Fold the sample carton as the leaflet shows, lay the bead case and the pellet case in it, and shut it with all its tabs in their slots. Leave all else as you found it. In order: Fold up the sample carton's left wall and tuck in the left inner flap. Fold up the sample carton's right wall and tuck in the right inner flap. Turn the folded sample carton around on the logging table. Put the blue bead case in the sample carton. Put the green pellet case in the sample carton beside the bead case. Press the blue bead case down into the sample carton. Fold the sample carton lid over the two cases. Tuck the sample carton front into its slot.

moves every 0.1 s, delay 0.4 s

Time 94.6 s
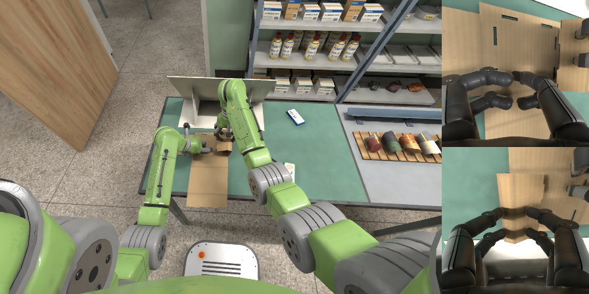C558 R509673372499600501400499502031t518476647i518523646m482523647r482477645e534624301 L482684362537585538593462495000t501499647i518489608m482489608r482511608e456637263 E504558

hold
R503513499t500502500i500495499m500497499r500498504 L501512497t499496498
Lt499497498
Rt500501500i500495499m500497499r500496505 Lt500495497
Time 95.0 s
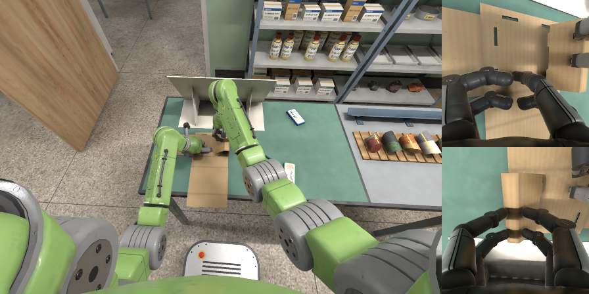C558 R508674372508600502400508502018t518483644i518517645m482516645r482485641e532622301 L483684362537585538592462495000t500501647i518489608m482489608r482511608e456637262 E504558

R502510499t500499500i500497499m500499500r500494505 Lt500498498
R501508499t500498501i500498500m500500501r500493506 Lt499498498
R500507499t500497501i500499500m500501501r500492506 Lt499500499
Rt500495501i500503500m500504501r500489506 Lt499501500
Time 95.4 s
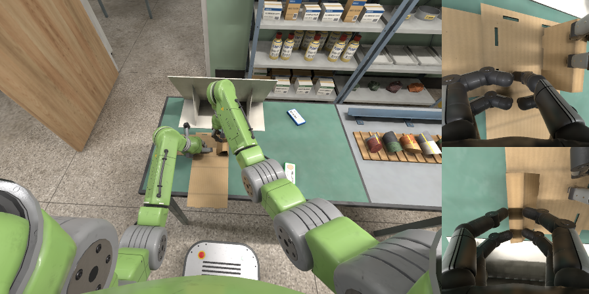C558 R507674372507600502400507502019t518484645i518518646m482517645r482488640e532622301 L483684362537585538592462495000t500500647i518489608m482489608r482511608e456637262 E504558

R501507499498500499500t500493501i500506501m500507501r500486506 Lt499499500
R501508499t500496501i500505501m500505501 Lt499499500
R500510499499500499500t500494501i500508501m500508501r500480507 Lt499500501
R501511499499500498500t500498500m500503500r500479508 Lt499501501
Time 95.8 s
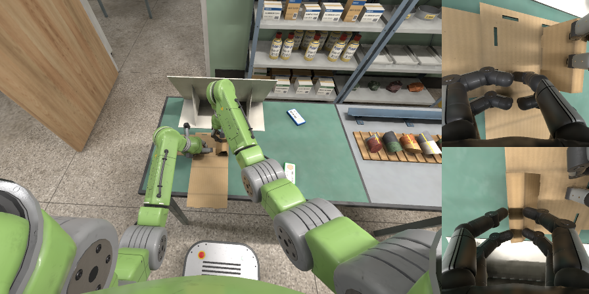C558 R507674372507600501400507502021t518481646i518519646m482518646r482489641e531622300 L483684361537585537592462495000t500502645i518489608m482489608r482511608e456637262 E504558

R501512499498500497500t500495500i500509500m500505500r500473508 L500511497
R502513499498500497500t500499500i500505500m500501500r500472509 Lt499502501
R502515499t500495500i500504500m500505500r500465508 Lt499503501
R503518499498500499500t500498500i500499500m500502500r500465508 Lt499504501
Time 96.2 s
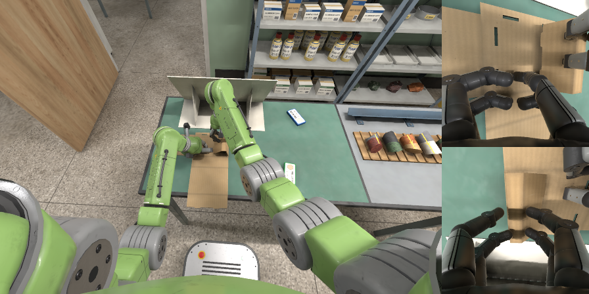C558 R506674372509600501400509502035t518475647i518525647m482525647r482487641e530621301 L483684361537585538592462495000t500502646i518489608m482489608r482511608e456637262 E504558

R504520499497500499500t500495500i500502500m500505500r500460506 Lt499505501
R505522499497500499500m500504500r500460505 L502512498
Rr500462505
Rr500471503 L503512499
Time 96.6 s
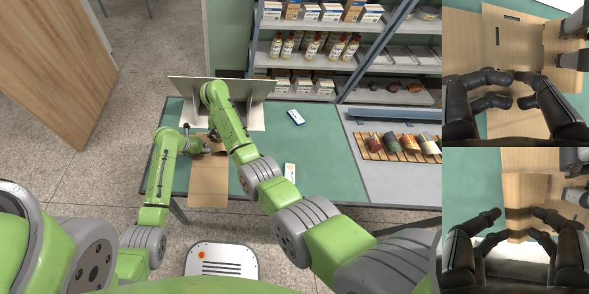C558 R505674373512599502401512502045t518471647i518532647m482529647r482480642e529620302 L483684362537585538592462495000t501504647i518489608m482489608r482511608e457637262 E504558

Rt500503499i500491498m500491498r500515499 Lt498503501
Rt500503499i500489498m500489498r500530498
Rt500505499i500488498m500489498r500531498 L501511497t499503502
Rt500508499m500492499r500521497 L501510497
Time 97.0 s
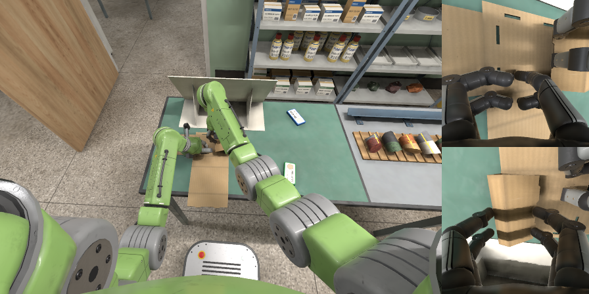C558 R505679371515599500401515502052t518465647i518533647m482533647r482443648e529621302 L483684361537585538592462495000t500505646i518489608m482489608r482511608e457637262 E504558

Rt500510498i500492499m500492499r500513498 Lt499504502
Rt500510498i500490498m500491498r500513497
Rt500510498i500489498m500489498r500513498 Lt499505502
Rt500507499i500494499m500494499r500509499
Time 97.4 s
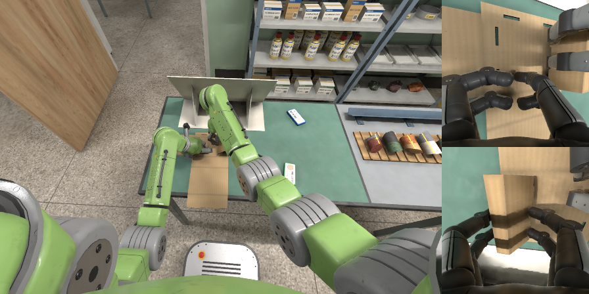C558 R505679371514599500401514501041t518467646i518524645m482524645r482467646e529621301 L483684361537585537592462495000t500505645i518489608m482489608r482511608e456637261 E504558

Rt500504499i500498500m500498500r500505499 Lt500506503
Rt500502500i500501501m500501501r500502500
R500500500t500501500i500501500r500501500
R502500500t500501500i500499500m500499500r500501500
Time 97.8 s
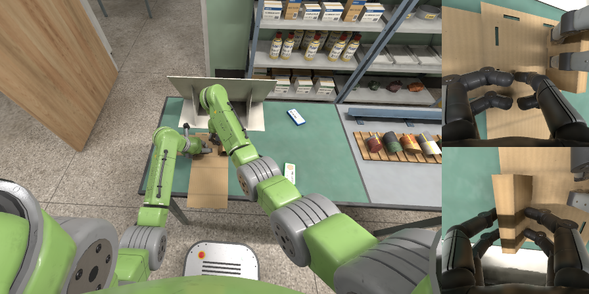C558 R505680371514599500401514502031t518473646i518519645m482519645r482473646e529621301 L482684361537585537592462495000t500505645i518489608m482489608r482511608e456637261 E504558

R503500500500500501500t500503499i500497499m500497499r500505499 Lt499508503
R504500500t500508498i500490497m500490497r500512497
R504500499500500501500t500514496i500482494m500482494r500521494 Lt500502502
R504501499500500501500t500520493i500474488m500474488r500529489 Lt499505503
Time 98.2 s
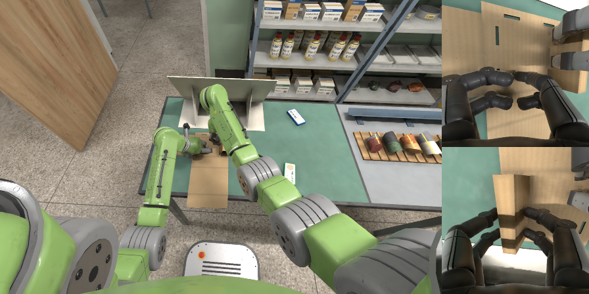C558 R505679371514599500401514501032t518472646i518520646m482520646r482472647e529621301 L482685361537585537592462495000t501505646i518489608m482489608r482511608e456637261 E504558

Rt500522491i500472486m500473486r500532486 Lt499501502
R501500500500500502500t500514495i500484492m500484492r500523491 Lt500502502
Rt500511497i500491498m500490497r500518494 Lt500498501
R501500499t500507499i500495500m500495500r500513496 Lt500500501
